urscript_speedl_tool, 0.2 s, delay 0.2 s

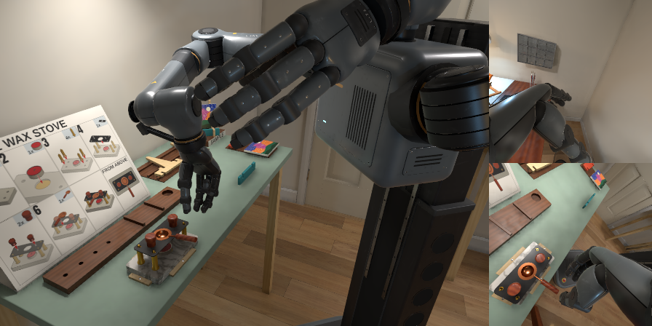R -97 413 612, -7 88 -47, 45 45 77, 32, tips 16 23 124, 26 71 125, 6 71 125, -13 41 63. L -5 78 315, -78 61 14, 22 5 97, 96, tips 17 13 122, 29 -106 123, 6 -107 125, -18 -107 121. Base. Camera 563, 1 45 89, 100 -3 0

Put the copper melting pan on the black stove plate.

speedl(in_tool([-0.062, -0.014, -0.033, 0.00, 0.00, 0.00]), a=5) # right
rq_move(168) # right
set_thumb([0.000, 0.000, 0.000]) # right
set_index([0.001, -0.001, -0.005]) # right
set_middle([0.000, 0.000, 0.000]) # right
set_ring([0.000, 0.000, 0.000]) # right
speedl(in_tool([0.000, 0.000, 0.000, 0.00, 0.00, 0.00]), a=5) # left
rq_move(0) # left
set_thumb([0.000, 0.000, 0.000]) # left
set_index([0.000, 0.000, 0.000]) # left
set_middle([0.000, 0.000, 0.000]) # left
set_ring([0.000, 0.000, 0.000]) # left
set_base([0.000, 0.000, 0.00])
